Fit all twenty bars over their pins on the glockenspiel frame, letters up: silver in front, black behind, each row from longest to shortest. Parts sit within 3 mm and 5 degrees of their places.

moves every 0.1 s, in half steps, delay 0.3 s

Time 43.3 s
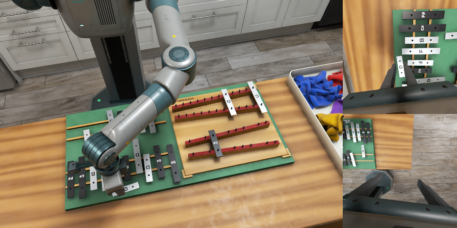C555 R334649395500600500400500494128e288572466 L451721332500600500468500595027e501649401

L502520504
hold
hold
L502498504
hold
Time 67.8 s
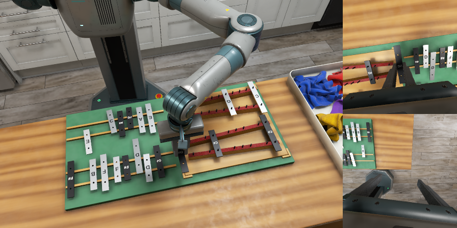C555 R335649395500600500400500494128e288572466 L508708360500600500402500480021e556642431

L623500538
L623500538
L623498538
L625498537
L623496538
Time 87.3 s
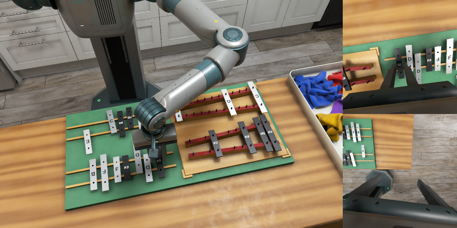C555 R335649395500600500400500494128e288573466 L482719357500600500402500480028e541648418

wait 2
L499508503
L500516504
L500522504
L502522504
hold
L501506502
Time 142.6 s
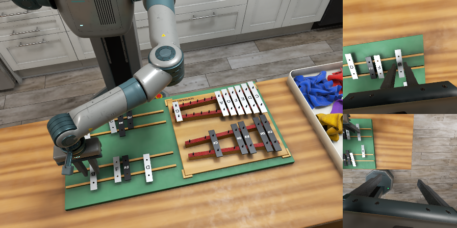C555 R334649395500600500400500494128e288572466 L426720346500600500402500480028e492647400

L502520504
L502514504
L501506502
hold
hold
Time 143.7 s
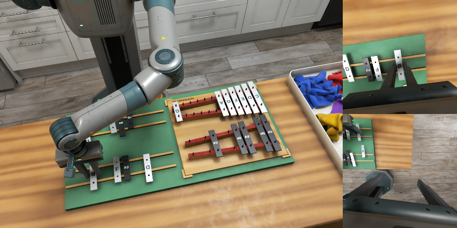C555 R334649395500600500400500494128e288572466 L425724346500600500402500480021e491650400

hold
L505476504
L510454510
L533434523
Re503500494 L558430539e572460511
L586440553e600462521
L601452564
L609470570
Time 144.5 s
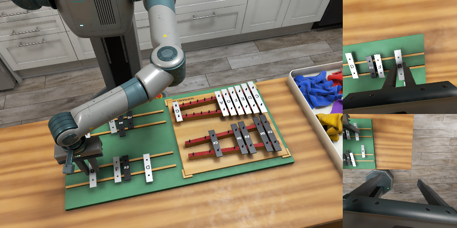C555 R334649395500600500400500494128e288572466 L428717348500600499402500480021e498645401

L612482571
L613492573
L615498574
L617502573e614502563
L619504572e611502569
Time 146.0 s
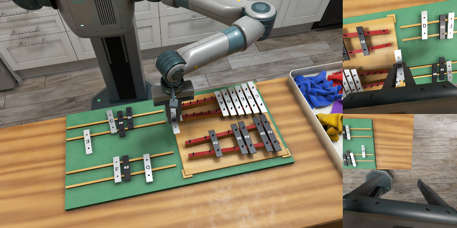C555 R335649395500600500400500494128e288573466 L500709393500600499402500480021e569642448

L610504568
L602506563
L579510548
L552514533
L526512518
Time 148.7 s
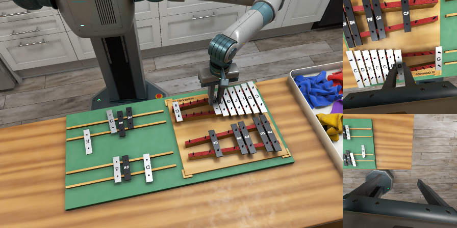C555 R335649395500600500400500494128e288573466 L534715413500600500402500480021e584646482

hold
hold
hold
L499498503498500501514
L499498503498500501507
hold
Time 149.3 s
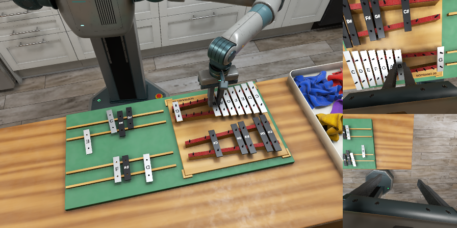C555 R335649395500600500400500494128e288573466 L534716413500600500402500480021e584646482

hold
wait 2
L496478497
L487460489
L460456465e485484442
L433468441e471484404
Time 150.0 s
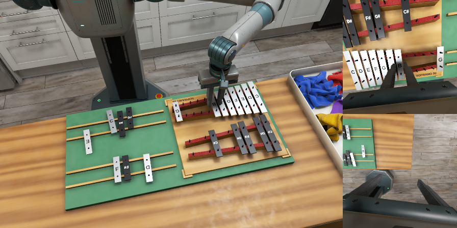C555 R335649395500600500400500494128e288573466 L534716413500600499402500480028e584646483

L410482422502502499500e458486377
L400492413e445490366
L394496410500502500500e436496366
L392496406e426494369
L394498405498502501500
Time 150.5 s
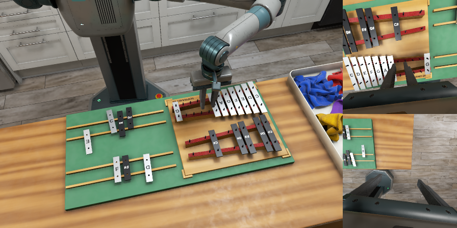C555 R335649395500600500400500494128e288572466 L522710402500600500402500481028e577643463

L397500403
L400500404
L400502404498502501500
L399504407
L400510409
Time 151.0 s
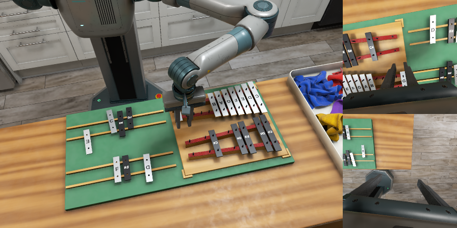C555 R335649395500600500400500494128e288573466 L500710381500600501402500482028e560642436

L405520413497502499500e397510420
L416532421e404516432
L440542444e429516454
L466544466e456524474
L486530487
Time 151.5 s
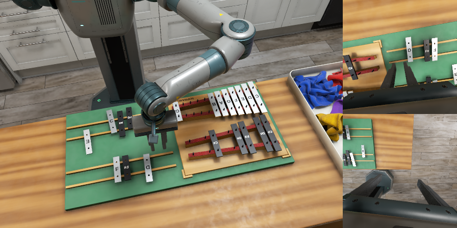C555 R335649395500600500400500494128e288572466 L478712361500600501402500483028e538644417

L498514496
hold
L501500502
hold
hold
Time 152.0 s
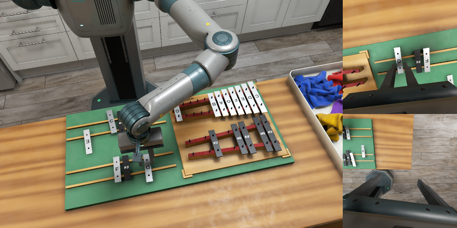C555 R335649395500600500400500494128e288572466 L471719354500600500401500483028e533647413

hold
L504498503
hold
hold
hold
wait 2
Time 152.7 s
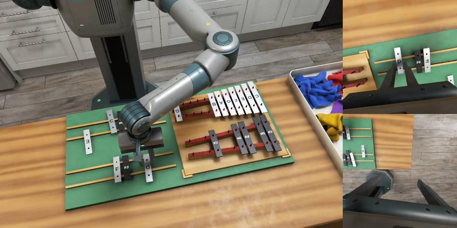C555 R335649395500600500400500494128e288572466 L472719354500600500401500483028e533647413

hold
L501508502500502500500
L501518502
L499526503
L501526502
L501518502
L501508502
hold
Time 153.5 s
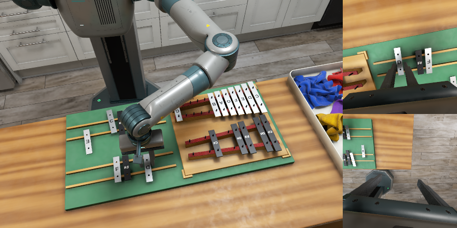C555 R335649395500600500400500494128e288572466 L472724354500600500401500484028e533649413

hold
hold
L501498502500500500472
hold
hold
hold
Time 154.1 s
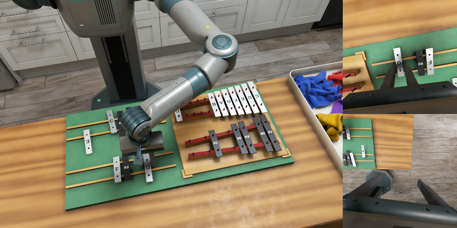C555 R335649395500600500400500494128e288572466 L472725354500600500401500484021e533650413

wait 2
L502478504
L507458508
L521436525
L538428550
L558436573e572466548
L570450587501498502500e583474560
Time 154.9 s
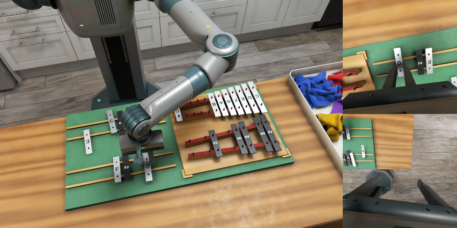C555 R335649395500600500400500494128e288572466 L472720355500600500401500484021e534647414

L578470597e589482572
L582486601
L584494604502498499500
L584496604
L583498603502498499500
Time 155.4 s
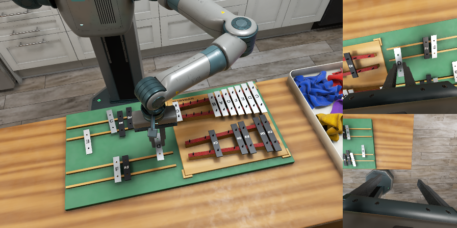C555 R335649395500600500400500494128e288573466 L487709374500600499401500483021e553642428

L582500601503498501500
L582500601
L582500601503498501500e564498609
L578502597502498499500
L570506587
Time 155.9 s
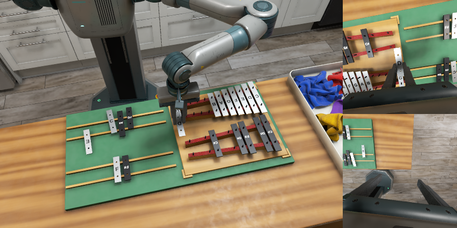C555 R335649395500600500400500494128e288573466 L503709393500600499402500482021e571643450

L553514567502498499500
L534518545
L515514524
L506506511
hold
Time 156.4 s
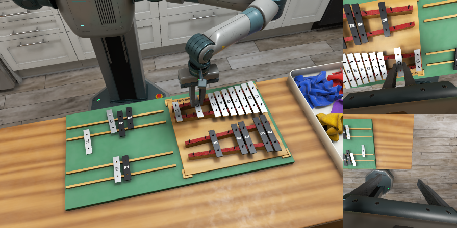C555 R335649395500600500400500494128e288573466 L518711412500600500402500481021e581644471

hold
hold
hold
hold
hold
hold
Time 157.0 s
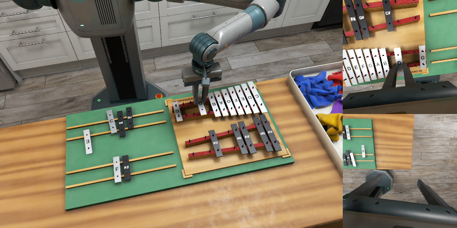C555 R335649395500600500400500494128e288573466 L520712413500600500402500480021e581644472

hold
hold
hold
L498498501
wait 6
L498502501
L496508502
L496514502
L496518502
L498520501498498501500
L500520500
hold
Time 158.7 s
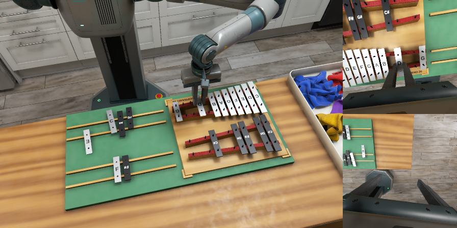C555 R335649395500600500400500494128e288573466 L519715413500600500402500480021e581645471

L499506503
hold
hold
L498498501500500500514
L498498501500500500507
hold
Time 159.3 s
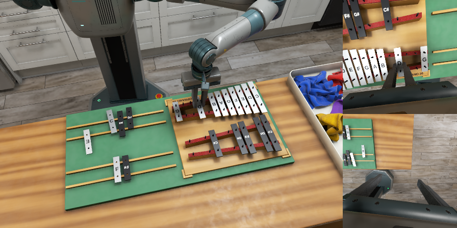C555 R335649395500600500400500494128e288573466 L519718413500600499402500480021e581646472

hold
L501498502
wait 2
L496478500
L487460498
L459454488
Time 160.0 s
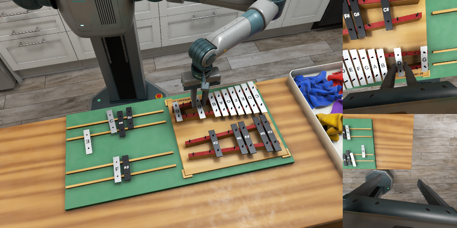C555 R335649395500600500400500494128e288573466 L519718413500600500402500480028e581646472

L426462477
L396476468e450482391
L381488462503500501500e438484379
L377496462504500500500e427492374
L374500462505498502500e416502375
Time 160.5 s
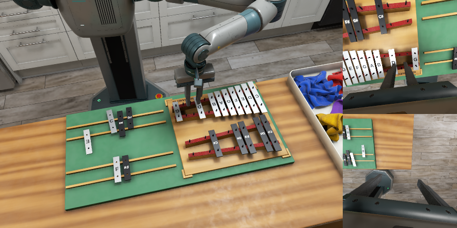C555 R335649395500600500400500494128e288573466 L506710409500600500402500480028e576643461

L372500461505498502500e410498381
L372498461504498503500
L372496461504498503500
L372494462504498503500
L374494462505498502500
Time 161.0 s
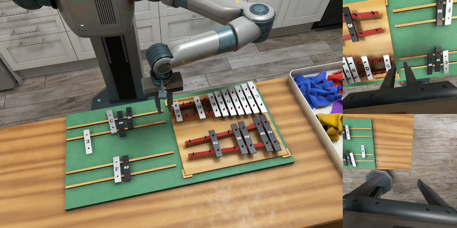C555 R335649395500600500400500494128e288573466 L478710399500600504402500478028e558642434

L376494461504498503500
L375496459504498503500
L377496458504498503500
L376496461504498503500e382500442
L377496462504498503500e378498448
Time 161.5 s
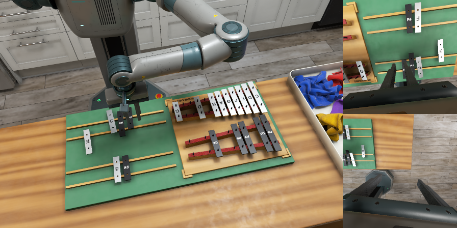C555 R335649395500600500400500494128e288573466 L451709390499600508403501477028e534642414

Re503498494 L377498462504498503500e379500457
L381506462504498503500e380508463
L398530467504500503500e393526472
L419548473502500504500e414532481
L450556484e450538491
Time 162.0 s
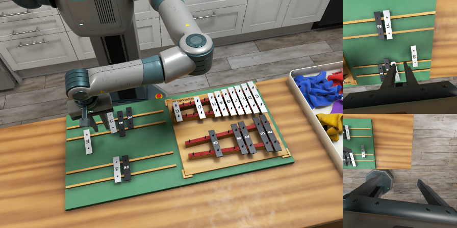C555 R334650395500600500400500494128e288572466 L423710381498599513403501475028e507642403

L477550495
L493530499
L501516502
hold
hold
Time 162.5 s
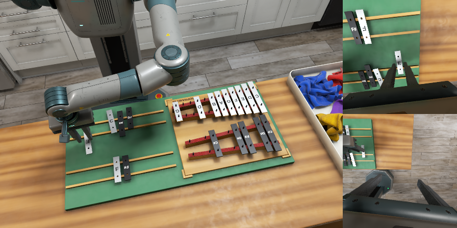C555 R335649395500600500400500494128e288572466 L414719378497599514403500475028e496648400

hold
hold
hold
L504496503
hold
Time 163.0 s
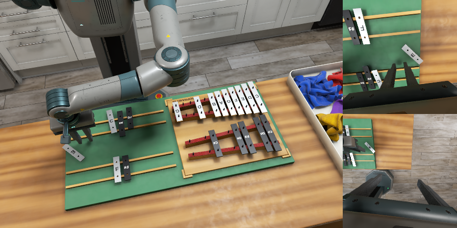C555 R334649395500600500400500494128e288572466 L414720378496599513403500475028e496649400

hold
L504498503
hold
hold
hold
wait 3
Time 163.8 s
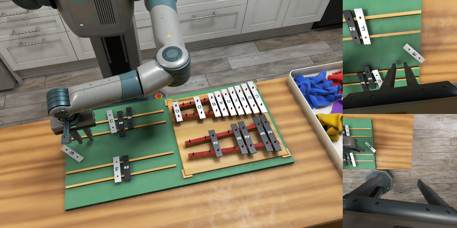C555 R334649395500600500400500494128e288572466 L415720378496599513403500475028e497649400

L501488502497486499500
L499480498495470498500
L487478489491450496500
L472486479488434495500
L455494468487424493500
L446500459489424492500e432488492
L447506461491434491500e426492495
L457510467492450493500e434498495
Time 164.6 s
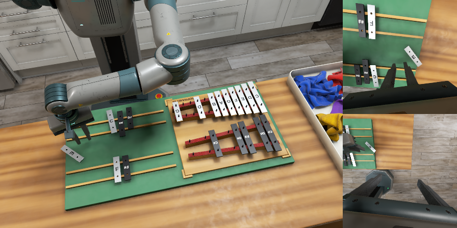C555 R335649395500600500400500494128e288572466 L412717375496600506416500446028e493646400

L473516480494470497500e455504497
L487516489
L497512495
hold
L501500502500500500500
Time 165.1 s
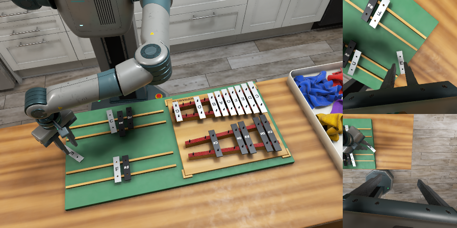C555 R334649395500600500400500494128e288572466 L402720368500600500444500417028e481645399

hold
hold
hold
hold
hold
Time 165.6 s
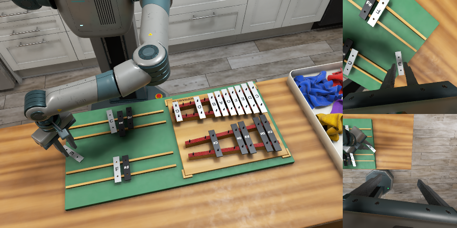C555 R334649395500600500400500494128e288572466 L402721368500600500444500417028e481645399

L501510502
L499522503
L499530503
L501528502
L501518502
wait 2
